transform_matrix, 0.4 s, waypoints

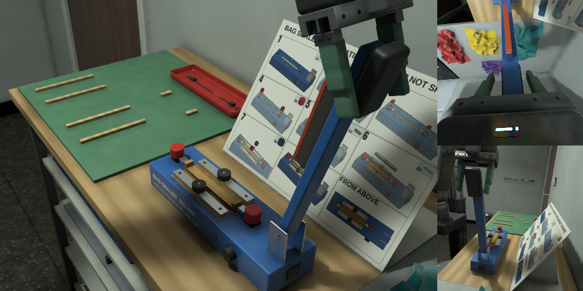R 547 552 358, 43 4 -90, -8 100 1, 70. Base. Camera 816 198 571, -70 45 -55, 53 85 1
matrix: -0.898 -0.080 0.432 0.547 -0.068 0.997 0.041 0.552 -0.434 0.008 -0.901 0.358; gripper: 0.070
base: 0.000 0.000 0.000

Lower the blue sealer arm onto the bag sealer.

matrix: -0.895 -0.080 0.438 0.549 -0.071 0.997 0.036 0.555 -0.440 0.002 -0.898 0.357; gripper: 0.062
